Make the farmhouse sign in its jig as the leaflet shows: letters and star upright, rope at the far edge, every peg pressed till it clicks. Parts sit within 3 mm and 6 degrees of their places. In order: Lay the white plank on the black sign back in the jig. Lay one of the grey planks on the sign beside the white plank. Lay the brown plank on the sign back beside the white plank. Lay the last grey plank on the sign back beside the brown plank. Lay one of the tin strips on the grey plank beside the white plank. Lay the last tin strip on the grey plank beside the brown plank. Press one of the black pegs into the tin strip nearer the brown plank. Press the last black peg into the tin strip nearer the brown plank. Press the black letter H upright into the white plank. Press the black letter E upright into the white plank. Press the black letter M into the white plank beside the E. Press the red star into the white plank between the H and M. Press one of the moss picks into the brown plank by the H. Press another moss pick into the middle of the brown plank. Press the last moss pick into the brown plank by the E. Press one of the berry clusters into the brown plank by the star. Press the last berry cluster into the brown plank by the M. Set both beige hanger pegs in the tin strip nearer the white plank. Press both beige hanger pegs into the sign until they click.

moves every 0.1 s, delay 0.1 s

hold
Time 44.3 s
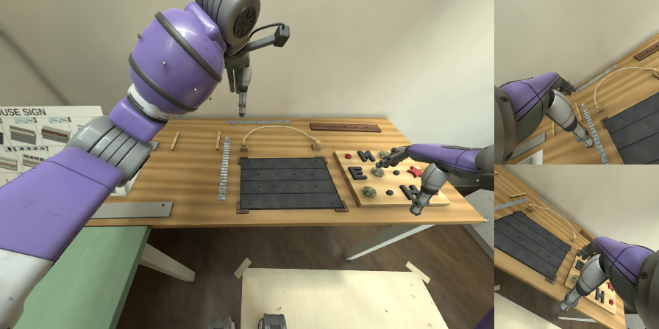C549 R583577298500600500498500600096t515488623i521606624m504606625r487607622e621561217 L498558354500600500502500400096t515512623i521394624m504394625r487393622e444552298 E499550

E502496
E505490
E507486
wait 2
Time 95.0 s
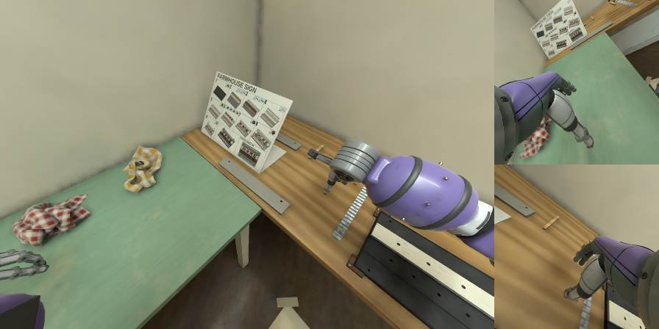C546 R571611330499600501571500570062t515508624i524585626m507585626r490540566e609567259 L386600256500600500449500414096t515512623i521394624m504394625r487393622e404567174 E500547

hold
R498500501
R495501505
R489502511501500500500
R482503516502500500500e482514513
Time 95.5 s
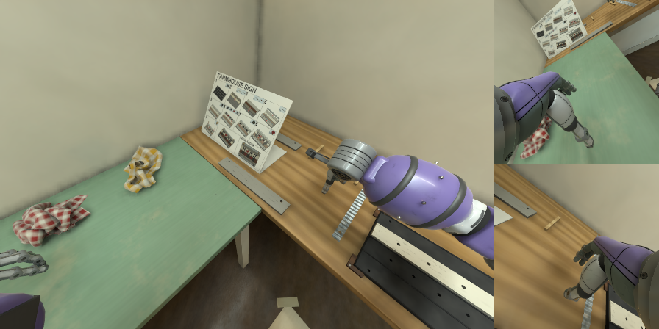C546 R569611332499600501571500570062t515508624i524585626m507585626r490540566e606569262 L386600256500600500449500414096t515512623i521394624m504394625r487393622e404567174 E500547

R475504520503500500500e474519516
R469505522e467521519
R462504523502501500500e460521522
R457504522502501500500e455520522
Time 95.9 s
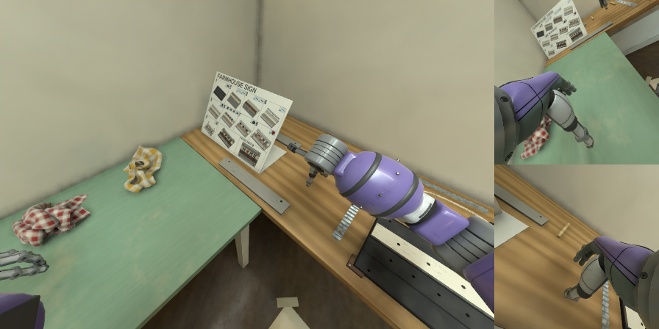C546 R556613341499600504572498570062t515508624i524585626m507585626r490540566e593577270 L386600256500600500449500414096t515512623i521394624m504394625r487393622e404567174 E500547

R450503521e449519521
R447502517e446516519
R444500513e443512516
R445498508500500499500e444508512
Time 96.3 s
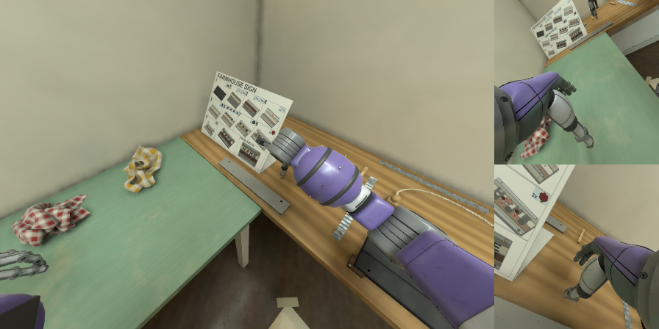C546 R534614349499600505572498569062t515508624i524585626m507585626r490540566e570584278 L386599256500600500449500414096t515512623i521394624m504394625r487393622e404567174 E500547

R446496505499499499500e446505510
R452496501499499499500e452502506
R457495498499499499500e458500503
R464495496499499499500e464498501
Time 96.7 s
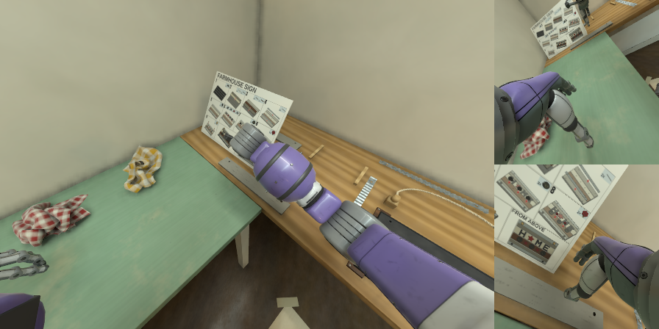C546 R513612350500600503571498570062t515508624i524585626m507585626r490540566e549585281 L386600256500600500449500414096t515512623i521394624m504394625r487393622e404567174 E500547

R472496496499499499500e472498500
R483497497499499499500e483498500
R492499499
hold
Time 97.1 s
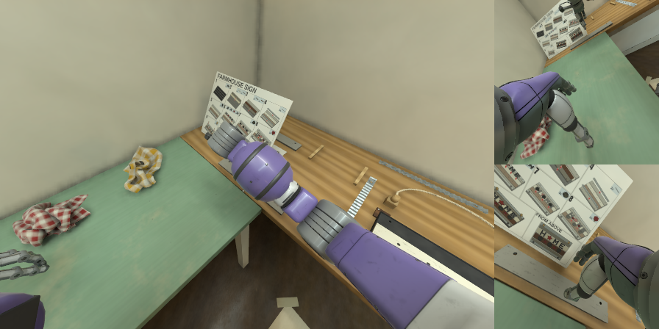C546 R505611348502600501571498571062t515508624i524585626m507585626r490540566e541584281 L386600256500600500449500414096t515512623i521394624m504394625r487393622e404567174 E500547

R499500500
hold
hold
R501512499t500498500i500502500m500502500e504502499
R501523499e508503499
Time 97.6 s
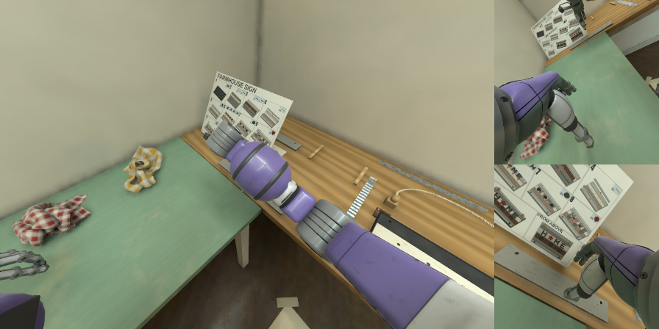C546 R504611348501600502570498571063t515508624i524585626m507585626r490540566e541584281 L386600256500600500449500414096t515512623i521394624m504394625r487393622e404567174 E500547

R501529499e506505496
R501529500e502507494
R500525499e500507493
R500519499e500505495
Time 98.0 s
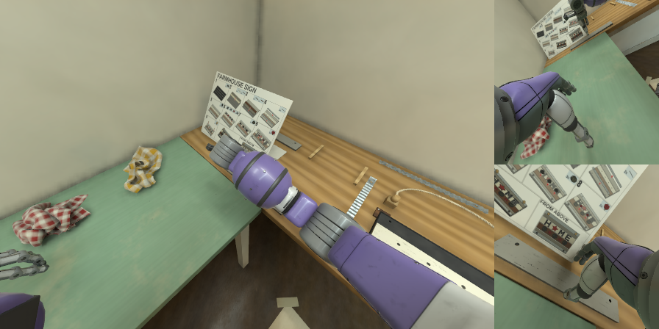C546 R505623348502600501570498571066t515506624i524587626m507587626r490540566e542586279 L386600256500600500449500414096t515512623i521394624m504394625r487393622e404567174 E500547

R500515500
R500513500
R500507500
R500502500
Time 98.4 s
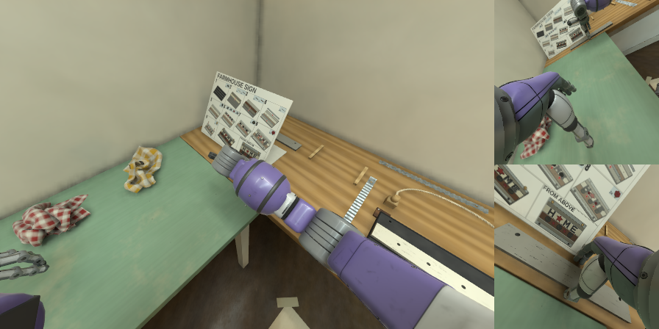C546 R505629348502600502570498571066t515506624i524587626m507587626r490540566e542587278 L386600256500600500449500414096t515512623i521394624m504394625r487393622e404567174 E500547

hold
hold
Rt500504500i500498500m500497500
Rt500506500i500496500m500495500
Rm500495500
